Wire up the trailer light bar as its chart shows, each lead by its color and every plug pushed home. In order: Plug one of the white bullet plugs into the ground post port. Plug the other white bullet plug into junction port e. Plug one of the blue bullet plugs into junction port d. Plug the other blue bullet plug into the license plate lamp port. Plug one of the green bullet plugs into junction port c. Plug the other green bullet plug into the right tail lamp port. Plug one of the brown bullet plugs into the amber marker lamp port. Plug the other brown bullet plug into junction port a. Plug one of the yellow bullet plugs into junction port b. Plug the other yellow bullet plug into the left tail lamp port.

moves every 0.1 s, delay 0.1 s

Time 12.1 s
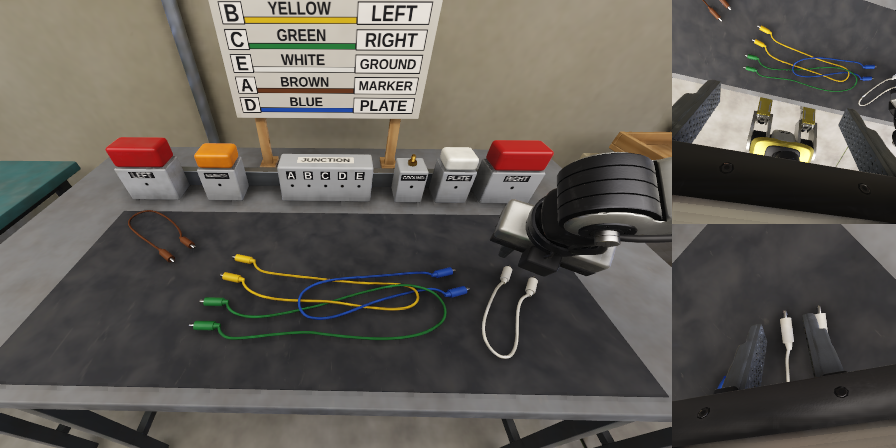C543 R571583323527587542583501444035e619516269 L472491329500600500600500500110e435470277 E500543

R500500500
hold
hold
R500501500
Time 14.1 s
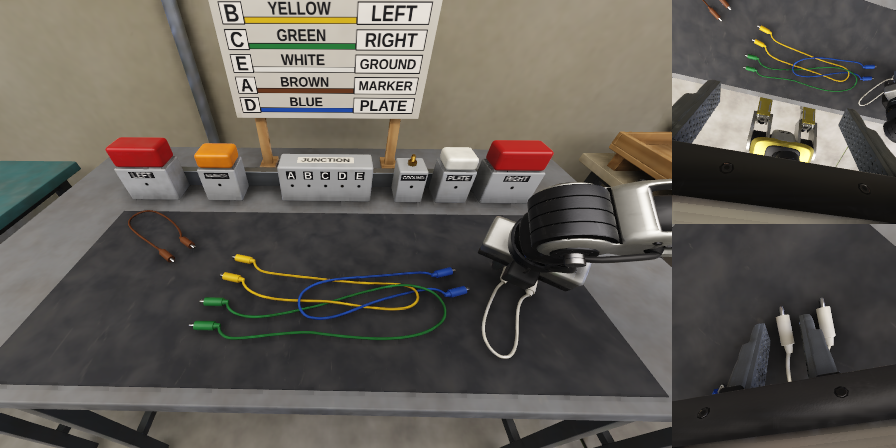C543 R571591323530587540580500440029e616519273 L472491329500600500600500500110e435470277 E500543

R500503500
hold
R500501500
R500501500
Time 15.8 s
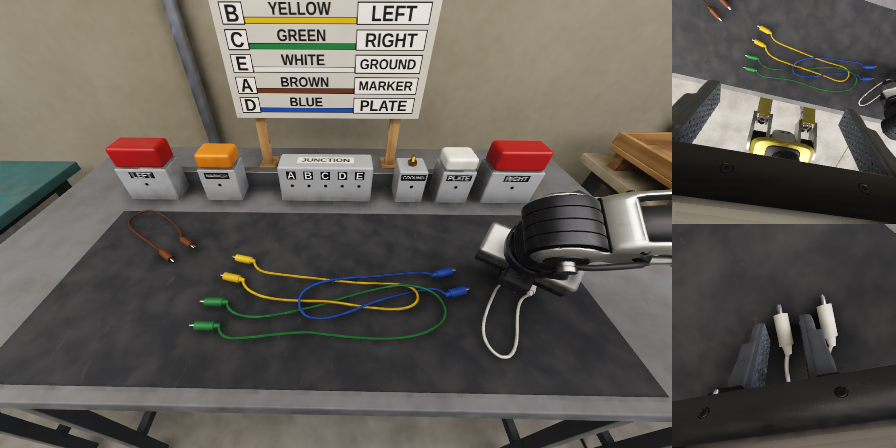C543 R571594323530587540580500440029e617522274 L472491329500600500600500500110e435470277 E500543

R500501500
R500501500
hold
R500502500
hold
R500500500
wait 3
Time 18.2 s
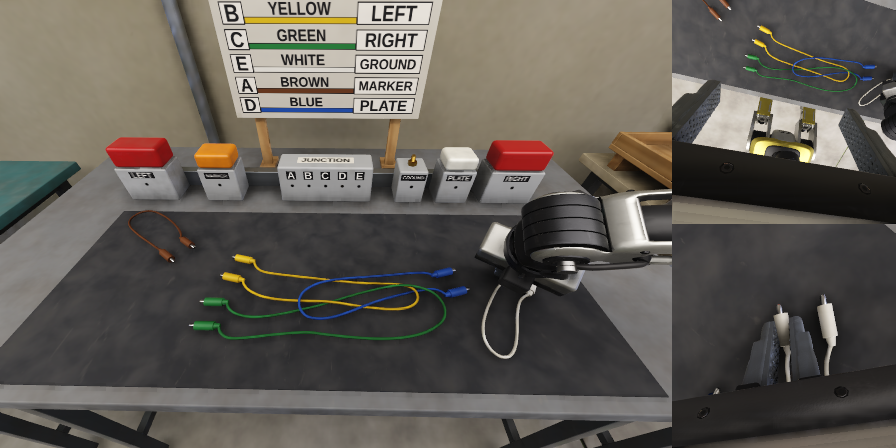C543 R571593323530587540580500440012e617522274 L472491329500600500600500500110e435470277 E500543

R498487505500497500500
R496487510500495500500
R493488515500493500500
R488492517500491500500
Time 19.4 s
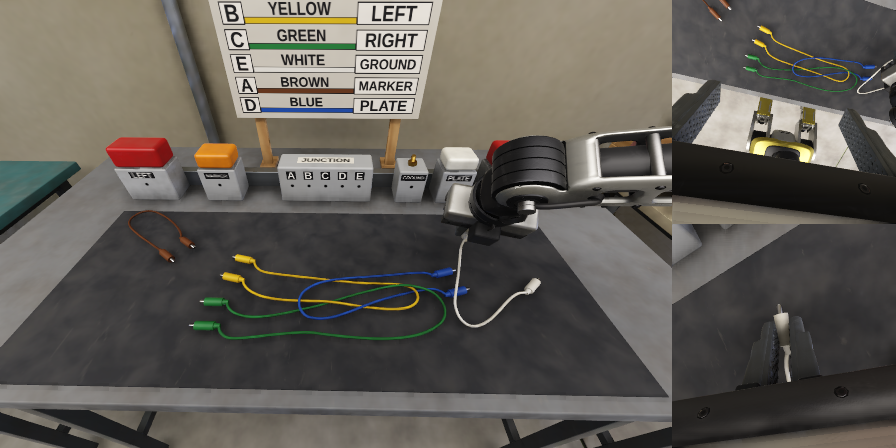C543 R554585341513586549596500473012e608517284 L472491329500600500600500500110e435470277 E500543

R483498516500490500500
R484498517500491500500
R485499517500492501500
R486499518500493500500
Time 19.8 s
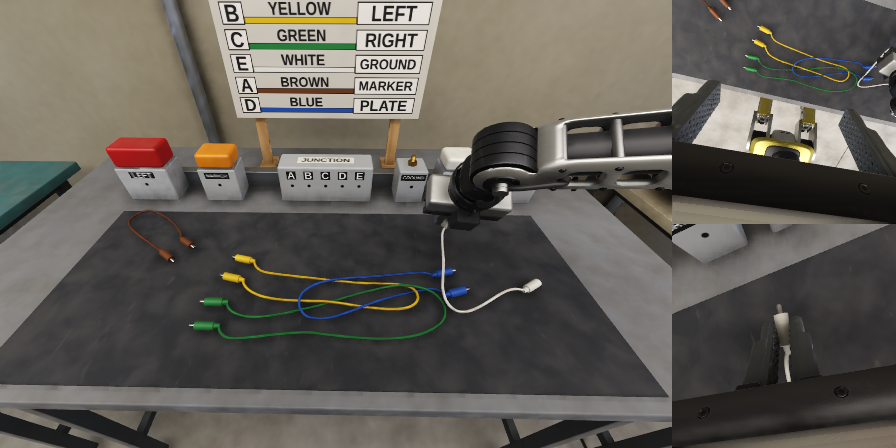C543 R547584349507587550599500487012e603516288 L472491329500600500600500500110e435470277 E500543

R487498519501493500500
R488499520501495500500
R491500520500497500500e487499510
R493501518500497500500e489498508
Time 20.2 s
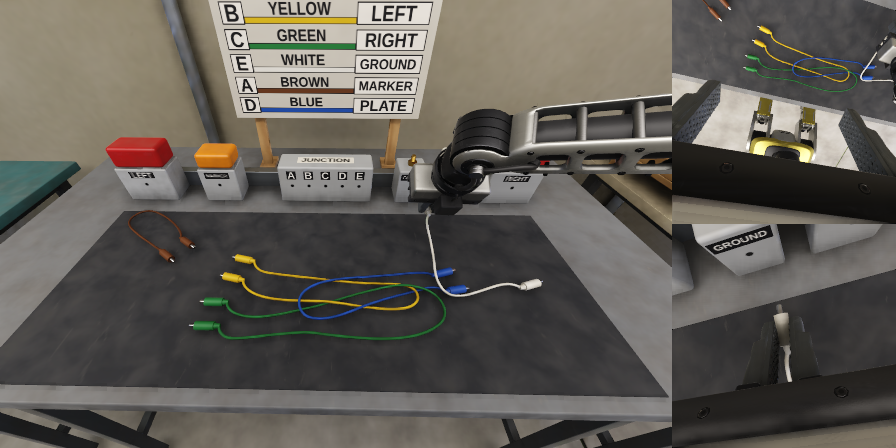C543 R541584357502586550600500495012e598517293 L472491329500600500600500500110e435470277 E500543

R496501516
R497501511
R498501508
hold
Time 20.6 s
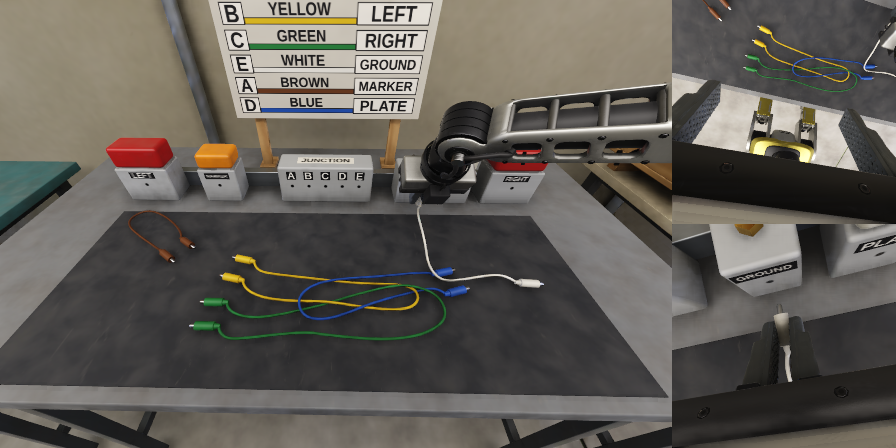C543 R539584363501586550600500497012e595517295 L472491329500600500600500500110e435470277 E500543

R500500501
hold
hold
hold
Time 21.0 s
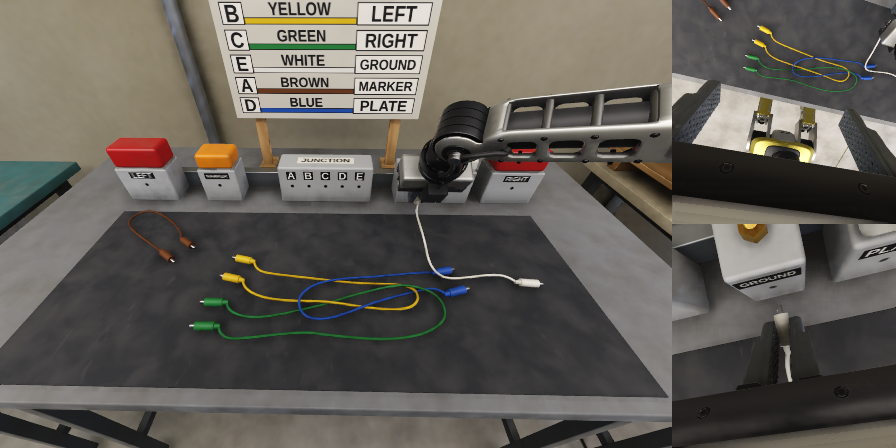C543 R539585364501586551600500497012e595517295 L472491329500600500600500500110e435470277 E500543

hold
R500500501500499500500
R500500502
R500500503
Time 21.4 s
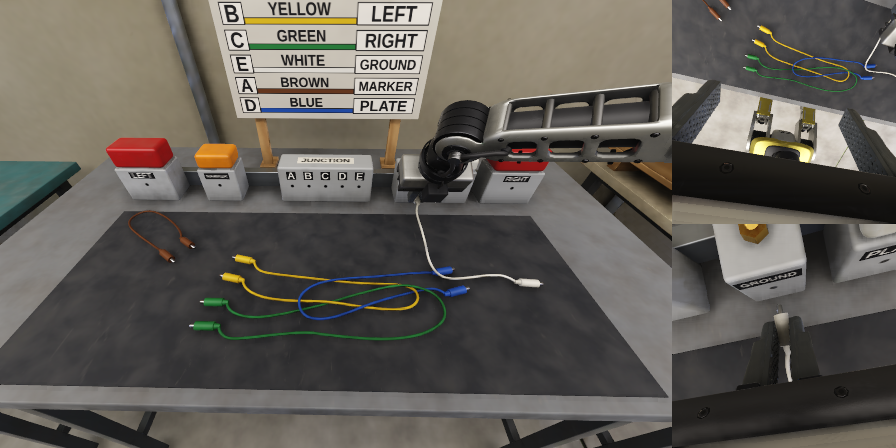C543 R539585364501586551600500498012e595517295 L472491329500600500600500500110e435470277 E500543

R499500504500499500500
R499501504
R499501504499499500500
R499500503
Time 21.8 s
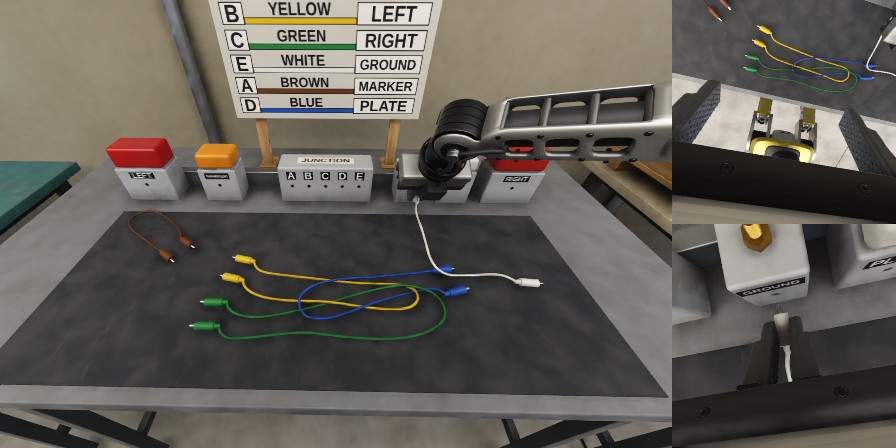C543 R539585366500587550600500499012e594518296 L472491329500600500600500500110e435470277 E500543

R500500503500499500500
R500500503
hold
R499500501
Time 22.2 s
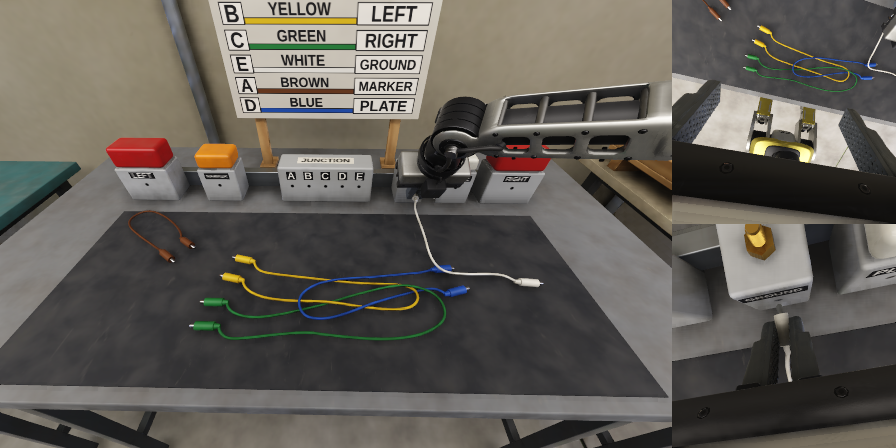C543 R539585367500587550600500500012e593518296 L472491329500600500600500500110e435470277 E500543

R500500501
R500500501
R500500502
hold
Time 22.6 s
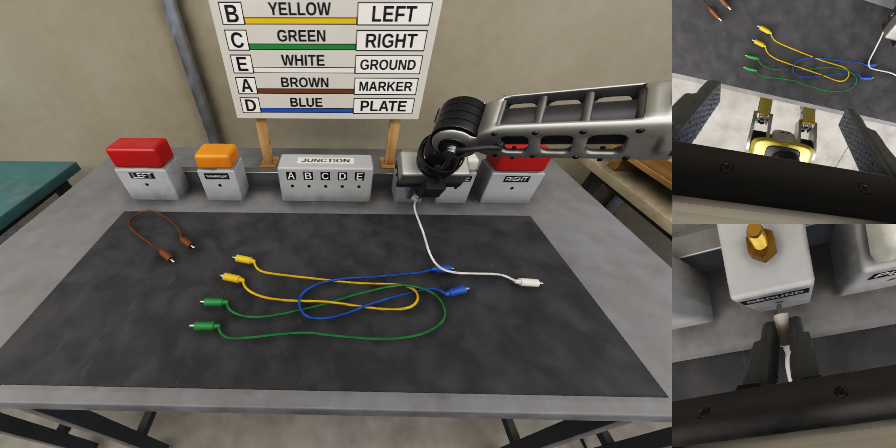C543 R539585368500587550600500500012e593518297 L472491329500600500600500500110e435470277 E500543

R500500502
R500500502
R499500502
R499500502
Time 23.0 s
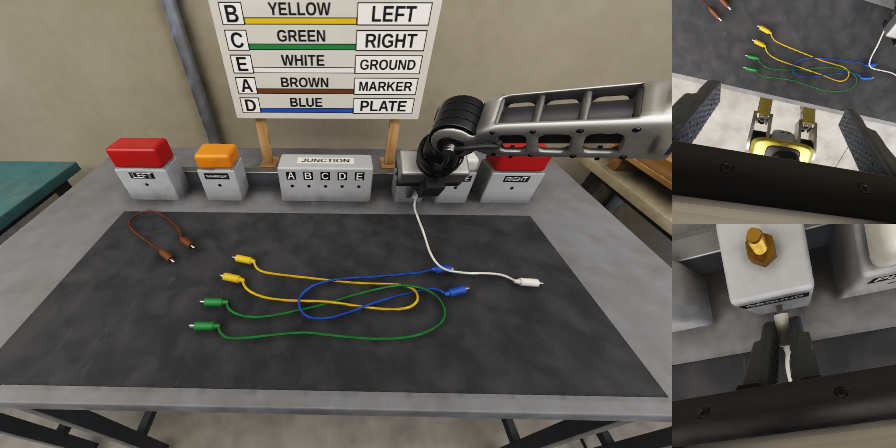C543 R539585368500587550600500500012e593518297 L472491329500600500600500500110e435470277 E500543

R499500502
R499500503
hold
R499500503
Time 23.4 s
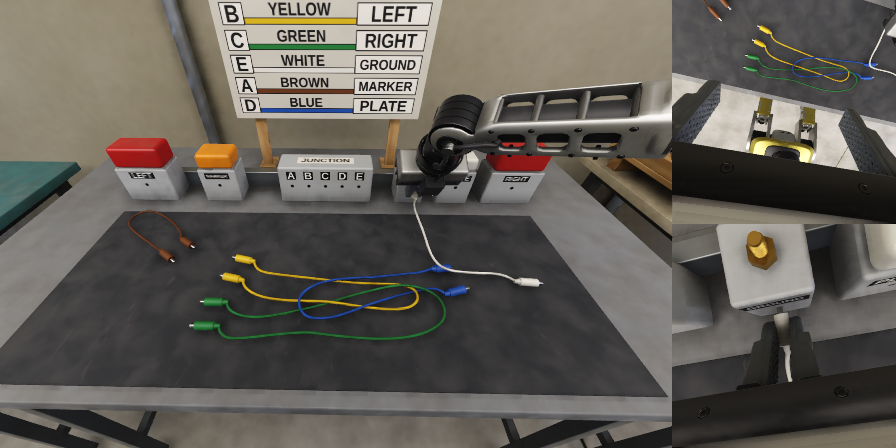C543 R539585369500587550600500500012e592518297 L472491329500600500600500500110e435470277 E500543

R500501504
R500501504
R500500500500500500500
hold
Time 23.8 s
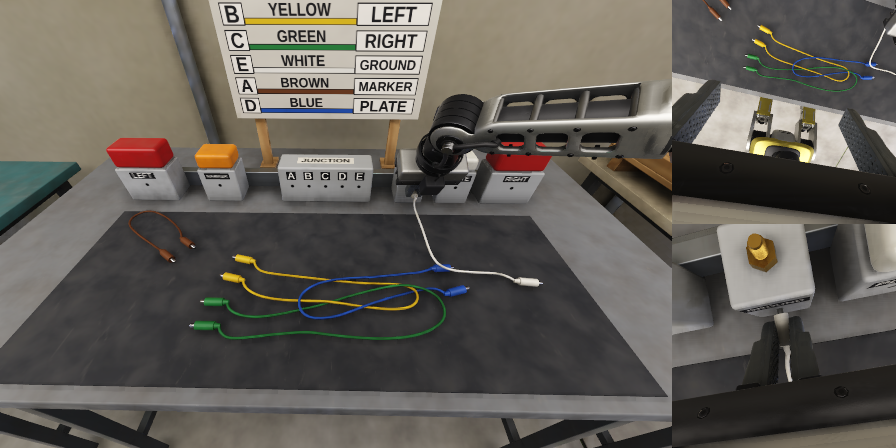C543 R539585369500587550600500500012e592518297 L472491329500600500600500500110e435470277 E500543

hold
hold
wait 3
R500500501
R500500501500499501500
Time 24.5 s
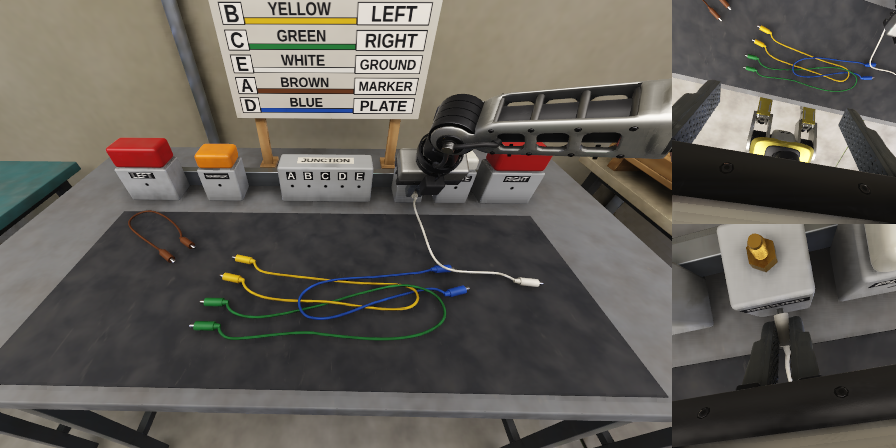C543 R539585369500587550600500500012e592518297 L472491329500600500600500500110e435470277 E500543

R500500502
R500500503501500500500
hold
R500500504
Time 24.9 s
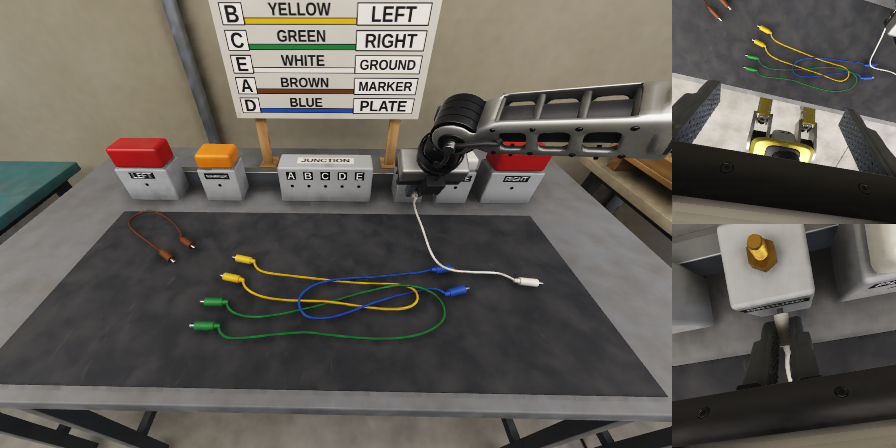C543 R539585369499587550600500501012e592519297 L472491329500600500600500500110e435470277 E500543

hold
R500500505
hold
R500500505
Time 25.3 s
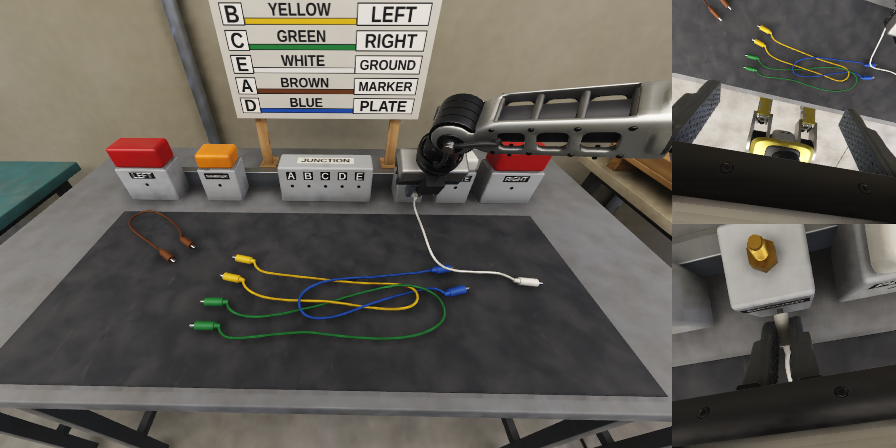C543 R539585370499587549600500501012e592519297 L472491329500600500600500500110e435470277 E500543

R500500506
hold
R500500507
hold
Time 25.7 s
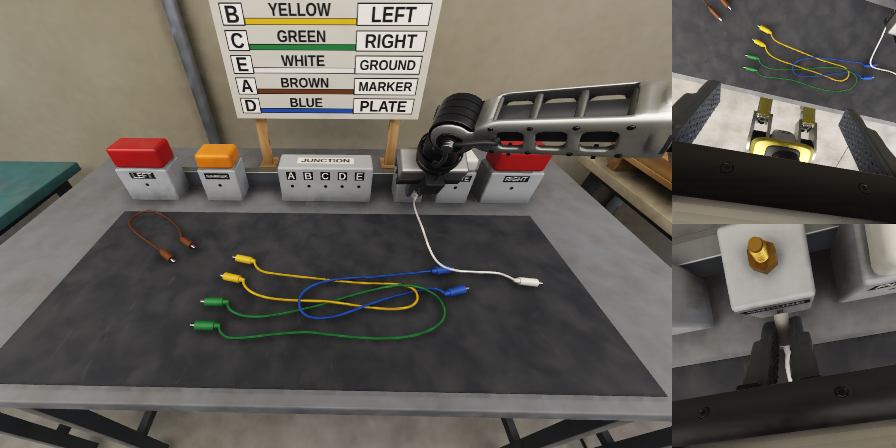C543 R539585370499587549600500501012e592519298 L472491329500600500600500500110e435470277 E500543

R499500507
hold
R499500506
hold
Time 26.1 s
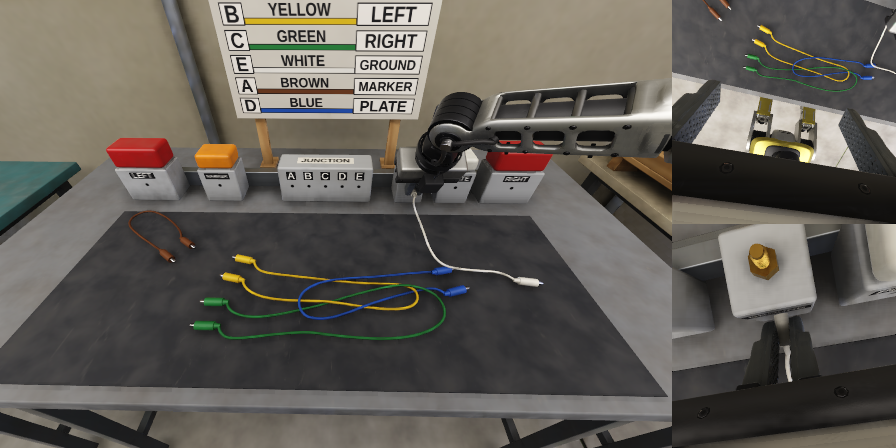C543 R539585371500587549600500500012e591519298 L472491329500600500600500500110e435470277 E500543

R500500506
R500500507
hold
R500500508
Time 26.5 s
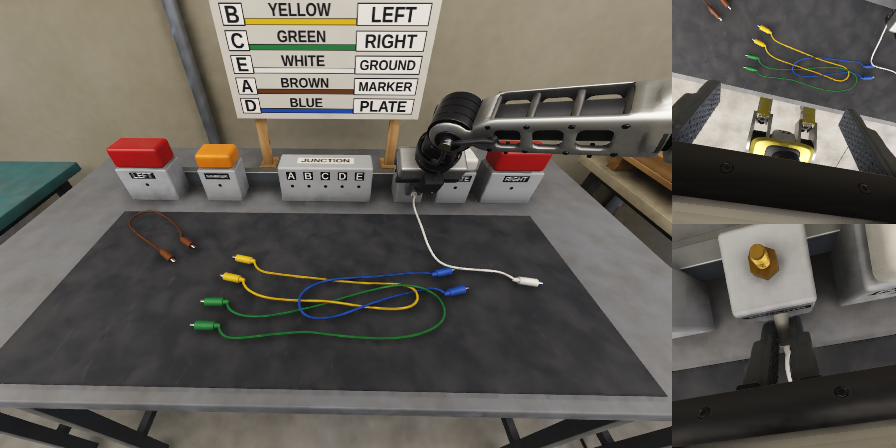C543 R539585371500587549600500500012e591519298 L472491329500600500600500500110e435470278 E500543

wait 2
R500500506
R500500504
R500500502
R500500501
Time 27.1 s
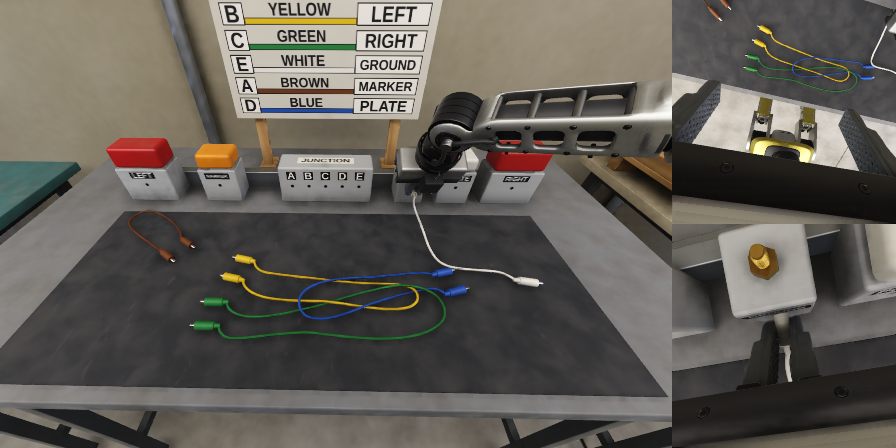C543 R539585370500587549600500500012e592519297 L472491329500600500600500500110e435470277 E500543

R500500500
R499500499
hold
hold
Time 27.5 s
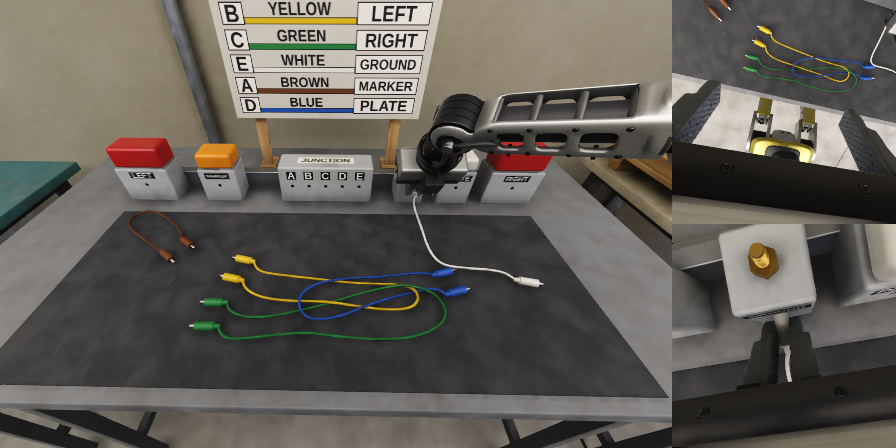C543 R539585370500586550600500500012e592519297 L472491329500600500600500500110e435470277 E500543

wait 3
R500500499499500500514
R500500499499500500512
hold
hold
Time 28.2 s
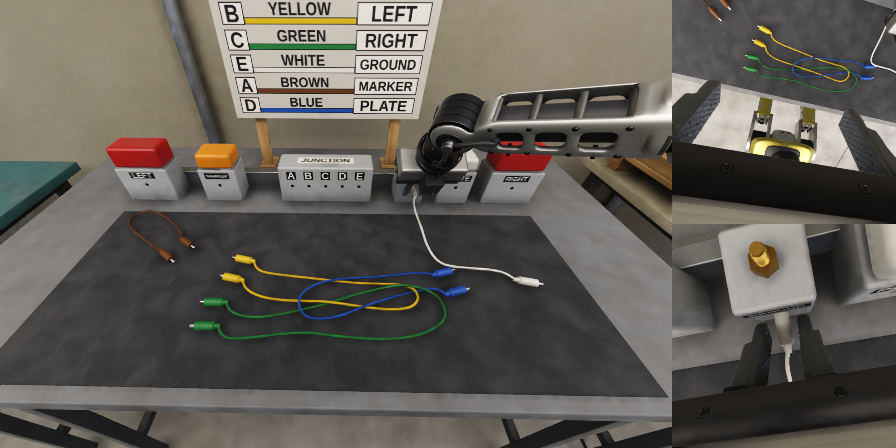C543 R539585370499587550600500500024e592519297 L472491329500600500600500500110e435470277 E500543

hold
hold
R500494498
R500489495
R500483492
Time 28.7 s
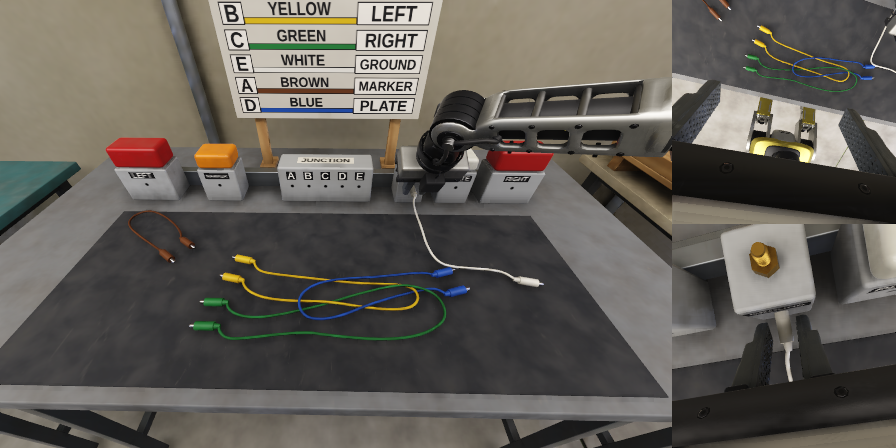C543 R539582369499587550600500500024e593518297 L472491329500600500600500500110e435470277 E500543

R500481488
R502487477500503500500
R504496466500507500500
R509500464500511499500e512492489
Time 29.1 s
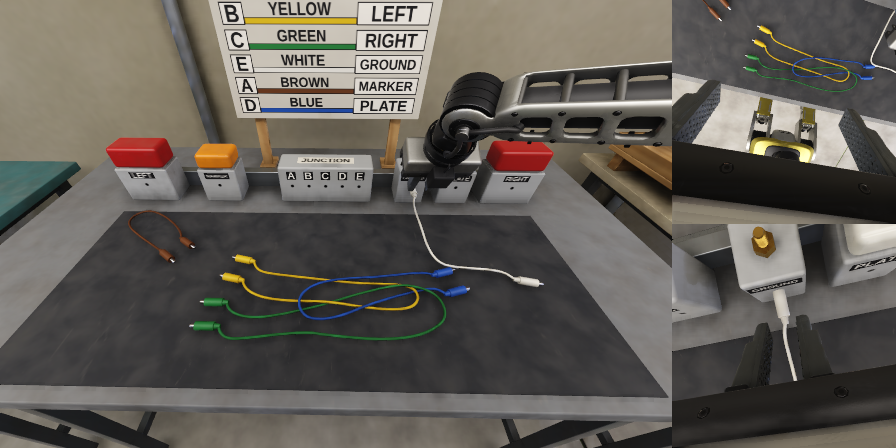C543 R540577359502587550600500495024e597514293 L472491329500600500600500500110e435470277 E500543

R514501468500515500500
R515501474500517500500
R515501479500518500500
R514502481499518500500
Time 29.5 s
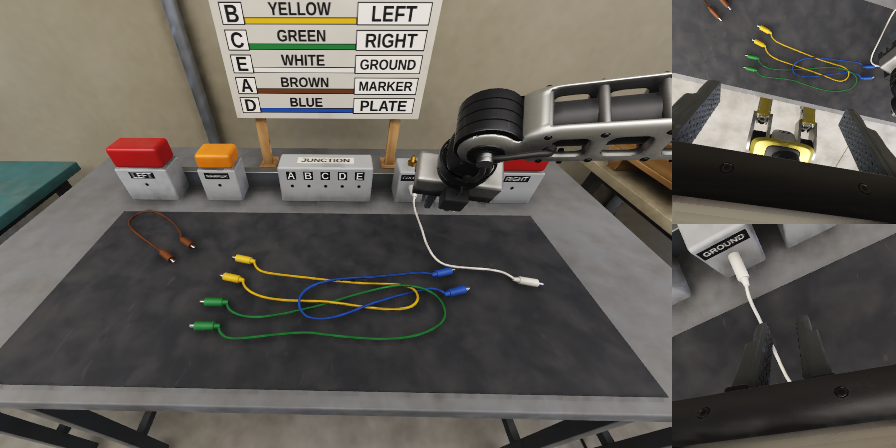C543 R546577347514586549596501471024e601513289 L472491329500600500600500500110e435470277 E500543

R514503482499517500500
R514503484500517499500
R514503486500517499500
R513503487499517500500e499498500
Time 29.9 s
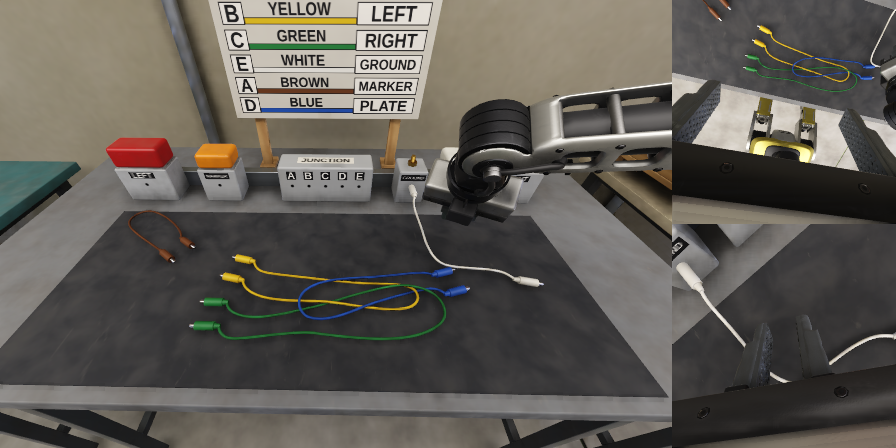C543 R552578340526586543585500448024e602513289 L472491329500600500600500500110e435470277 E500543

R514503488500518500500e499497500
R514503488500518500500
R513503488500517500503
R513504488500517500500
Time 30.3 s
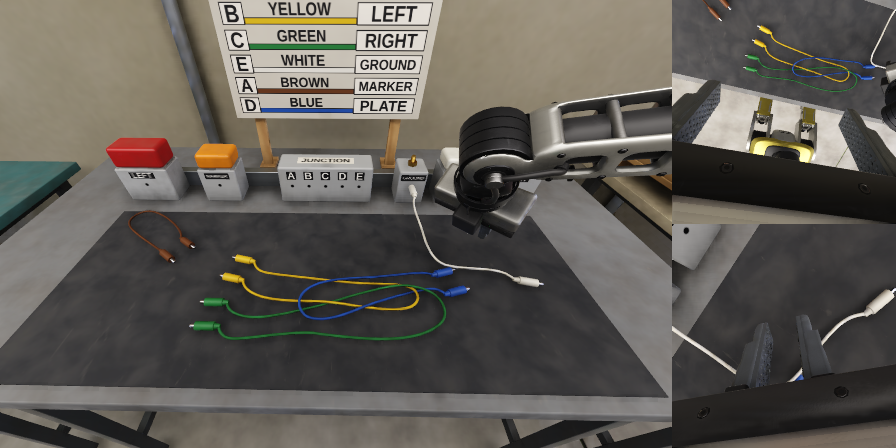C543 R558580335537586535568501427025e602513288 L472491329500600500600500500110e435470277 E500543

R513504489500517500500
R513504489499517500500
R513504489499517500500
R513504489500517500500
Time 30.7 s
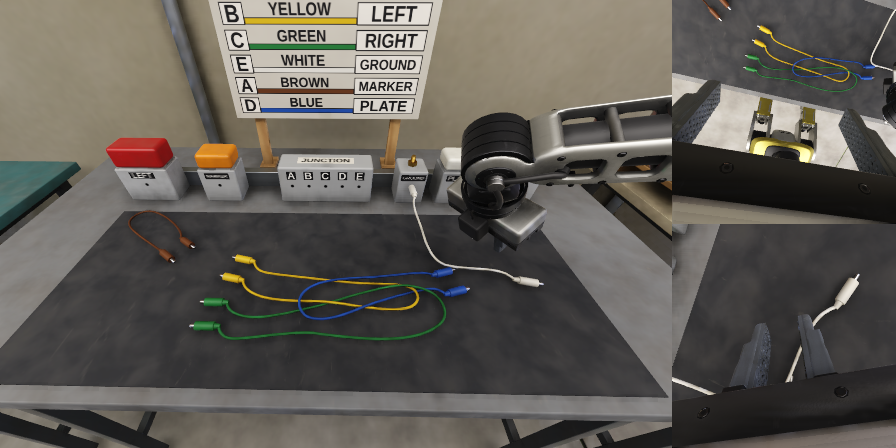C543 R564581330544587523547500412027e603514288 L472491329500600500600500500110e435470277 E500543

R513504490500517500500
R513504490500517500500
R513504490500517500500e503499497
R513504490500518500500e503499497
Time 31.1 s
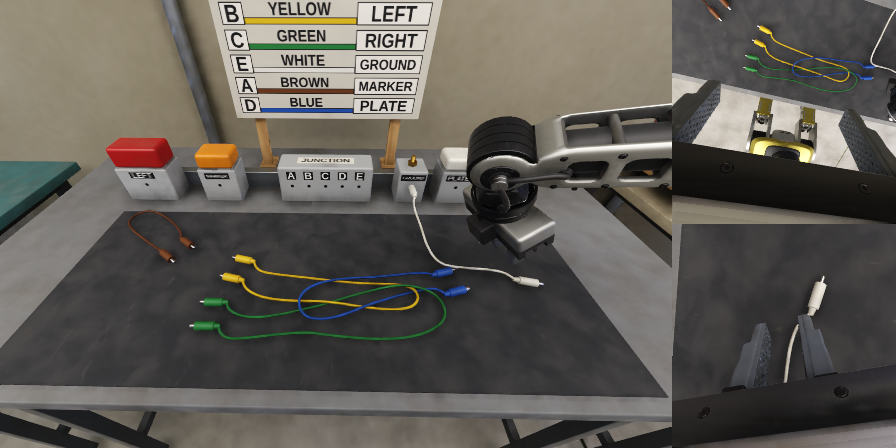C543 R570583325548587511522501402027e605515287 L472491329500600500600500500110e435470277 E500543

R513504491500518500500e502502498
R512505491499517500500e503505498
R511504491500516500503
R510503493500515500500
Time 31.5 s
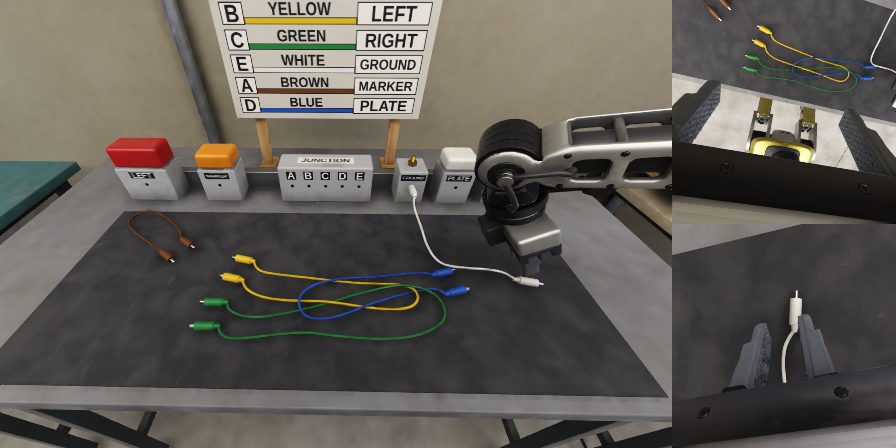C543 R575585321550587498496501400030e606517285 L472491329500600500600500500110e435470277 E500543

R509503494500512500500
R506503496500509499500
R504502497500506499500
R502501498500503500500
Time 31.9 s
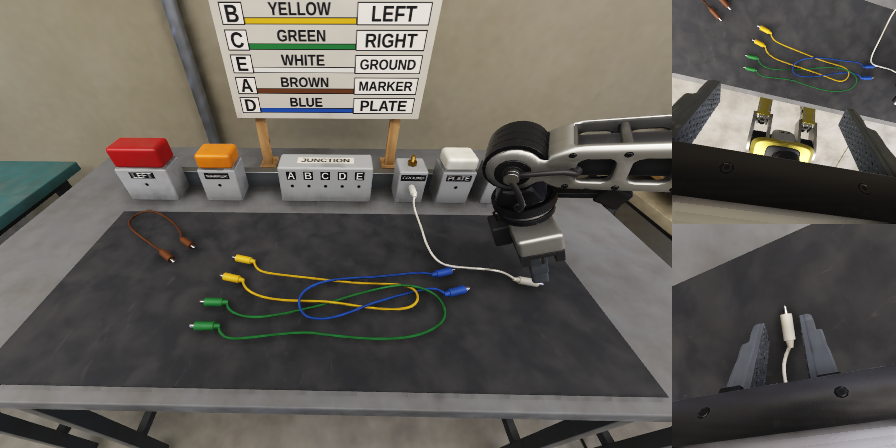C543 R578586319550586491481501402030e607518285 L472491329500600500600500500110e435470277 E500543

hold
R500500500
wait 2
R500501500
R500502500499500500500
R501504501
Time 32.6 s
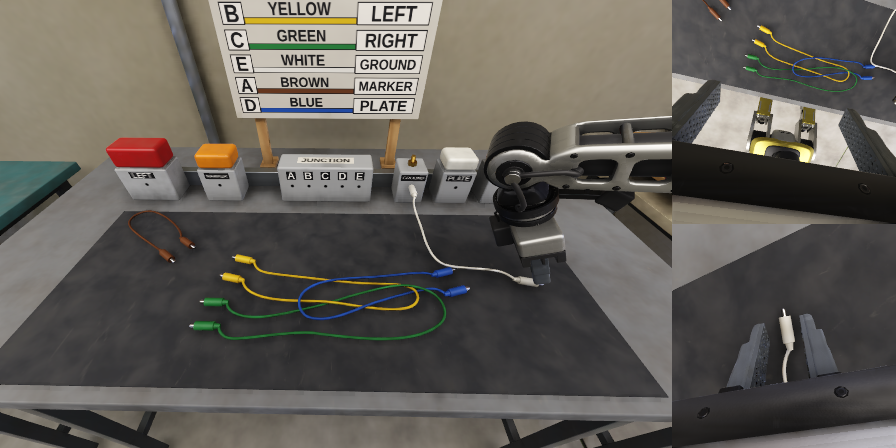C543 R578587319549586490480500402030e608518285 L472491329500600500600500500110e435470277 E500543

R501505501500501500500
R500506500
R500506500
R500505501
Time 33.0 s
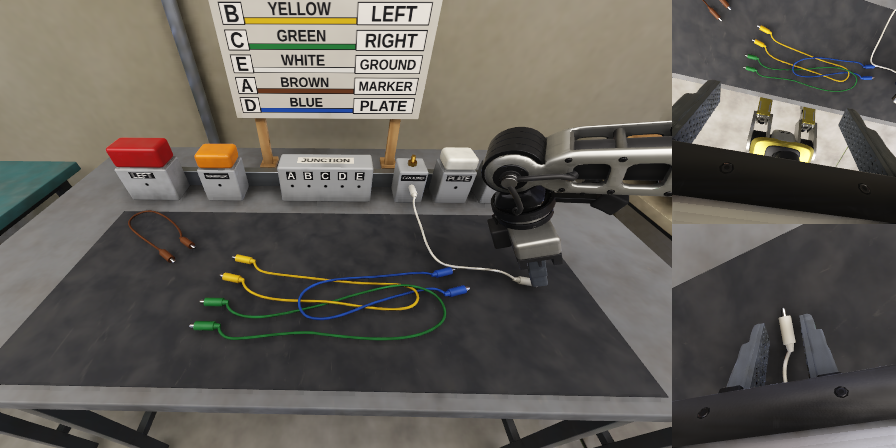C543 R578589319549586490479500402030e607519285 L472491329500600500600500500110e435470277 E500543

R500505501500501500500
R500506500
R500506500
R500506500
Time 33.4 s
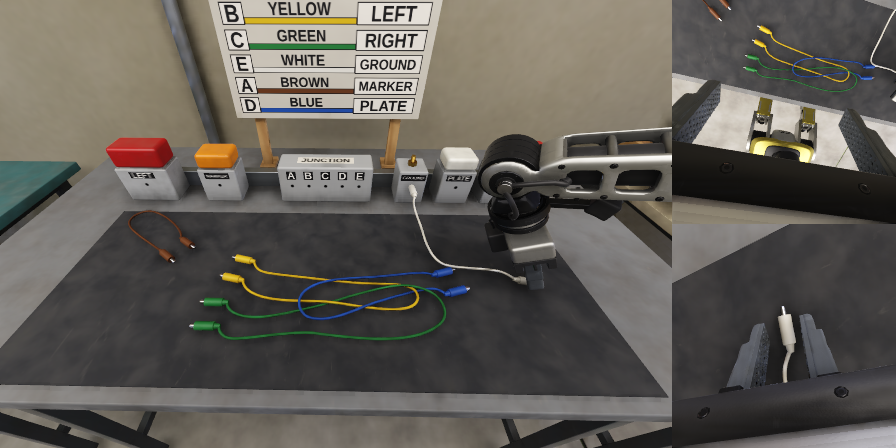C543 R579591319549586489478500402030e607520286 L472491329500600500600500500110e435470277 E500543

R500505500500501500500
R501504500
R501503500
R500502500
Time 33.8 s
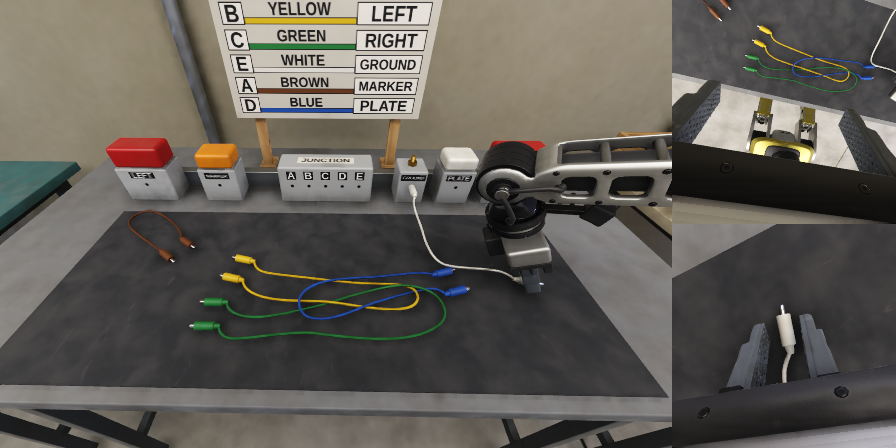C543 R579593319549586489477500403030e607521286 L472491329500600500600500500110e435470277 E500543

hold
hold
hold
R500500500500500500470
hold
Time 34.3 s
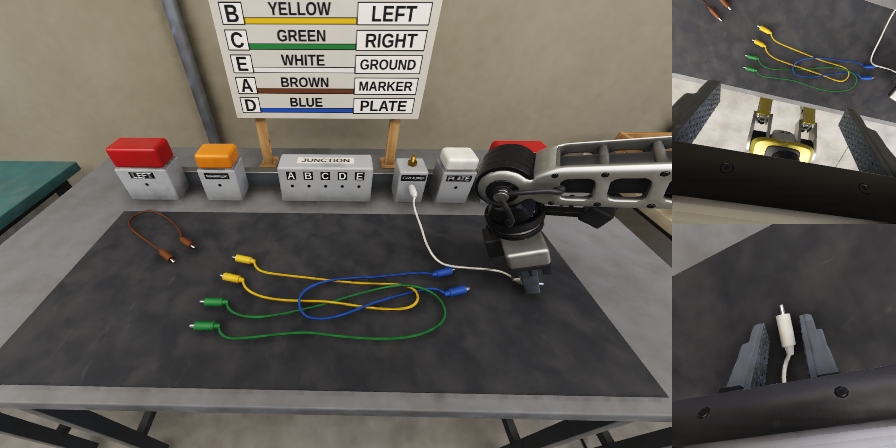C543 R579594319549586489477500403030e607521286 L472491329500600500600500500110e435470277 E500543

hold
hold
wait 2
R499496501500499500500
R499491502
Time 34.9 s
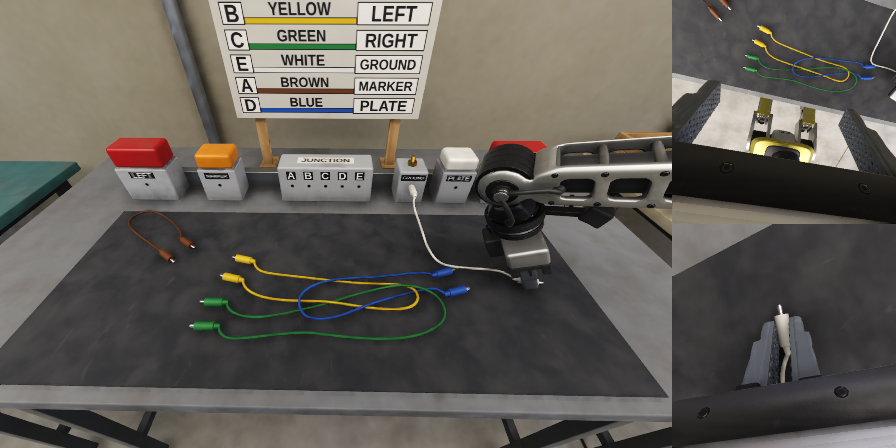C543 R579594319549586489478500403012e607521286 L472491329500600500600500500110e435470277 E500543

R497486503500498500500
R495483504500496500500
R489483507500491500500
R485485509500486500500
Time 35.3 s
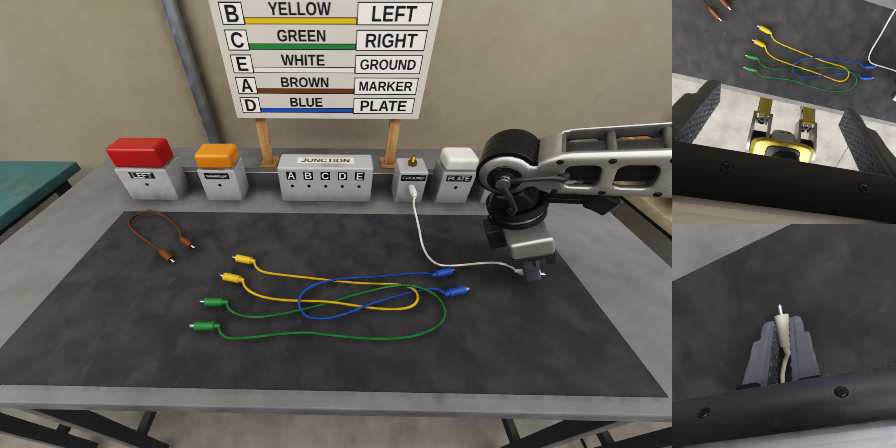C543 R577587321549587492483500401012e606518287 L472491329500600500600500500110e435470277 E500543

R483489509500484500500
R482492509500484500500
R482495509500483500500e492493506
R482496508500483501500e492493505
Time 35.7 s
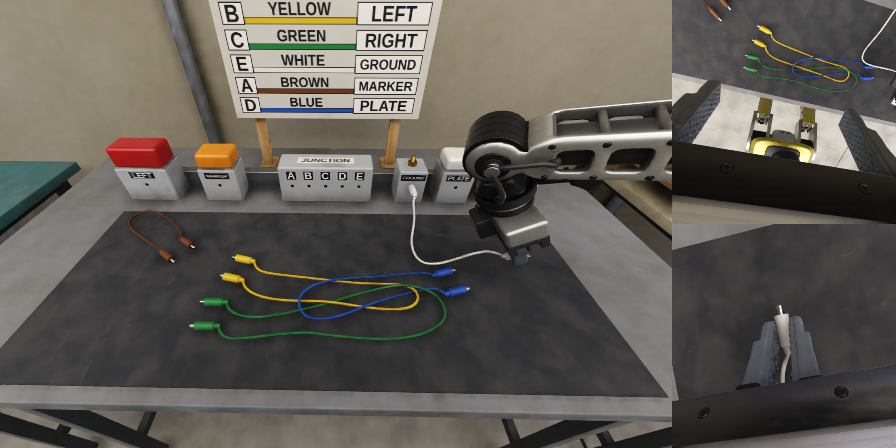C543 R569583325550586504507500400012e602516290 L472491329500600500600500500110e435470277 E500543

R482496508500484501500e492494505
R481496508500484500500
R481497508500483500500
R481497508500483500500
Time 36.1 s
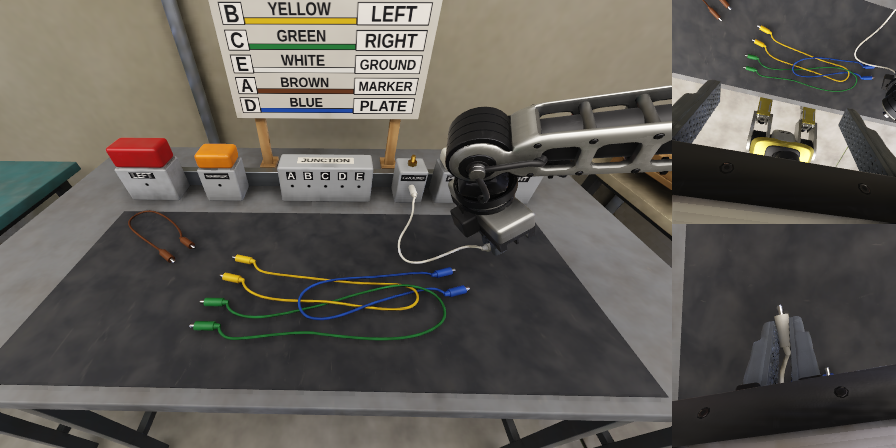C543 R561581329547587516532500405012e598514292 L472491329500600500600500500110e435470277 E500543

R480497507500483500500
R479498508501483501500
R479499509500484501500
R479499509500484500500
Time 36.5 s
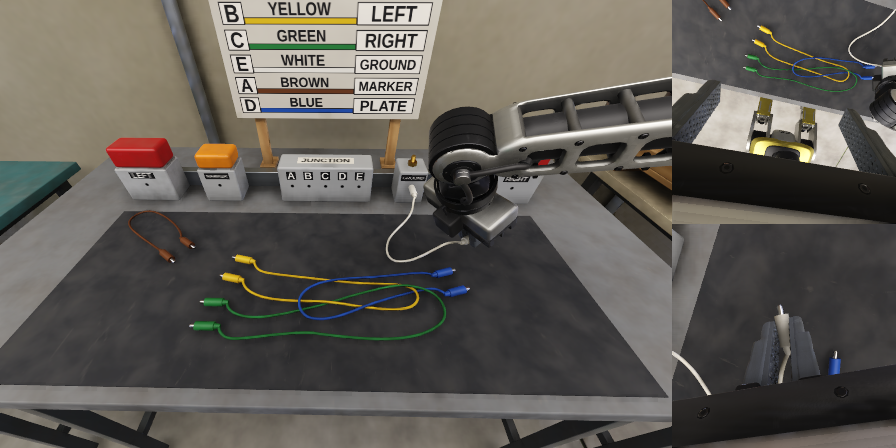C543 R552580332541587528555500417012e594513294 L472491329500600500600500500110e435470277 E500543

R479499509500483500500
R478499508500483500500
R477500509500484500500
R476501510501484501500
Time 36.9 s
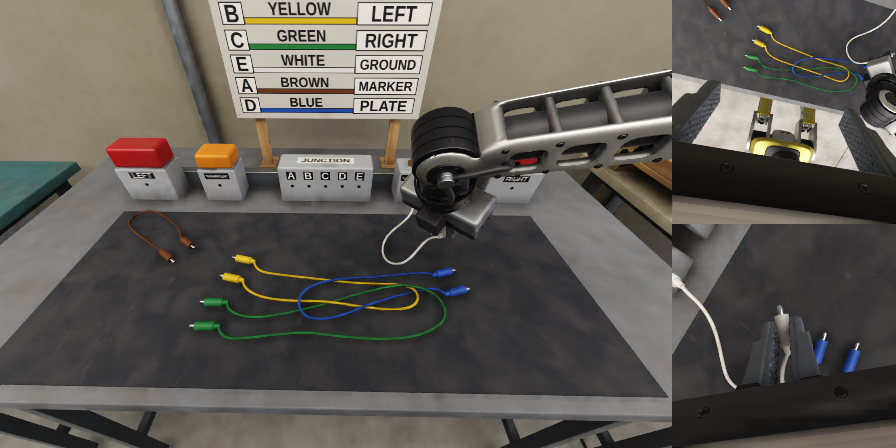C543 R542580336533587537575500433012e590513297 L472491329500600500600500500110e435470277 E500543

R476502511501483501500e489498505
R475503512500483500500
R474502514500483500500
R473502515500484500500
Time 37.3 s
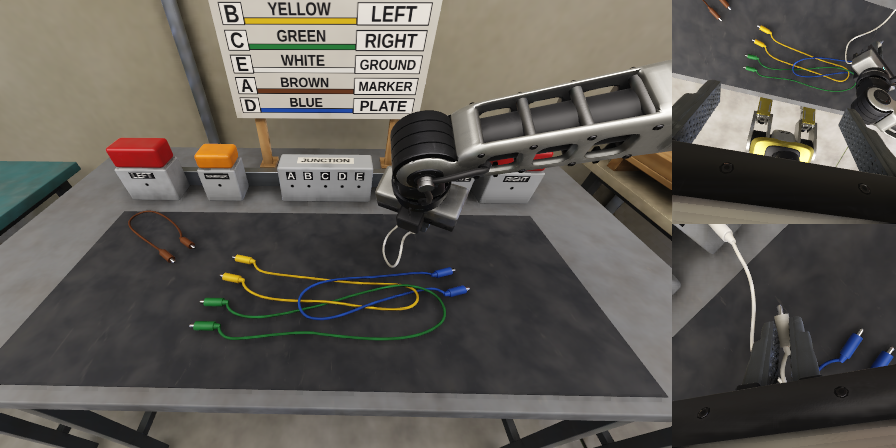C543 R531581341523587544589500454012e585513300 L472491329500600500600500500110e435470277 E500543

R473503516500484500500
R474505517500484501500
R475506519501484501500
R477505520501485500500
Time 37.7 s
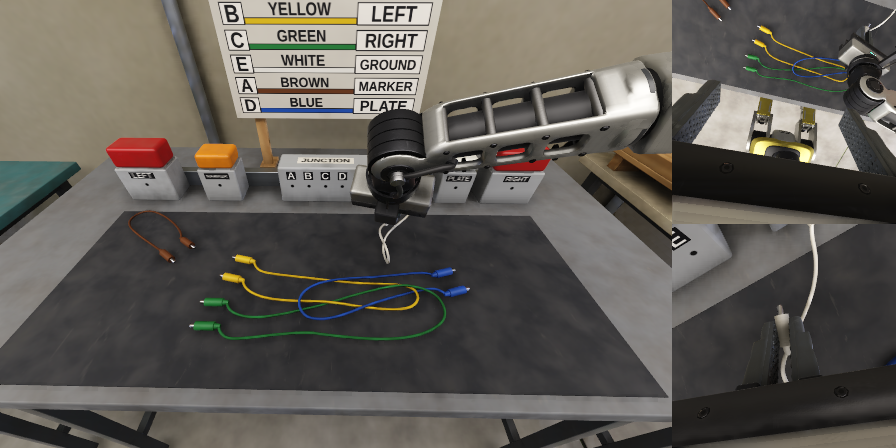C543 R520582348511587548597500478012e580515303 L472491329500600500600500500110e435470277 E500543

R480504523500487500500
R484504525500489500500
R490503523500492501500
R495501520501496501500
